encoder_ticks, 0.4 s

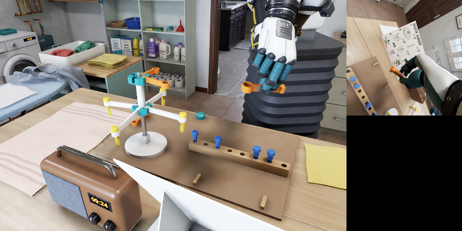R joints 52 7 83 -9 -105 -12, 588 -339 320, -14 -28 -95, 99 -7 -13, 3, tips 14 37 124, 24 55 125, 6 55 125, -10 43 56, -22 42 51. Torso joints 463. Base. Camera 1121 -549 553, -87 0 -49, 3 100 -4
2643,2128,2994,1945,857,1915,3,14,37,124,24,55,125,6,55,125,-10,43,56,-22,42,51,463,0,0,2048

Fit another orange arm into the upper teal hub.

2670,2129,2979,1947,844,1904,0,15,48,120,22,50,123,6,49,122,-11,43,56,-21,42,51,463,0,0,2048
